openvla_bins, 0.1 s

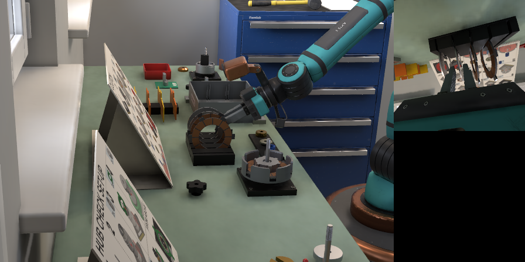R 75 -29 1815, -87 49 6, 13 35 -93, 18. Base. Camera 676, 3 -94 -34

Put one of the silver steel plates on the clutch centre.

128 128 128 127 128 128 0 128 128 128
